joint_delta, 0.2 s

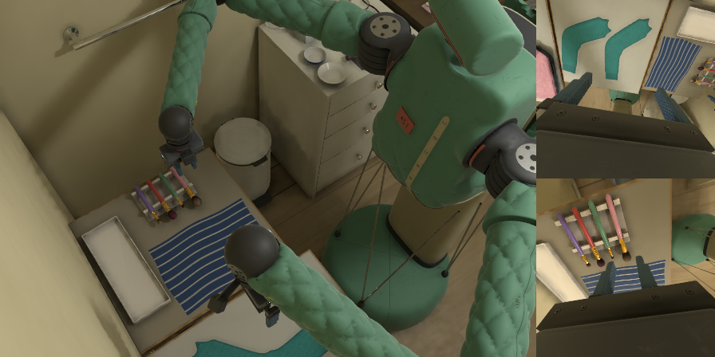R joints 83 68 -88 120 -95 87 -38, 650 -356 955, 0 0 -100, -100 0 0, 36. L joints 89 39 -63 104 95 -115 67, 738 155 1235, 0 0 -100, 0 -100 0, 110. Torso joints 677. Base. Camera 908 455 2224, -29 -44 -85, -84 55 0

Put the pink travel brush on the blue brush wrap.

R482513495486484480473503 B500500500
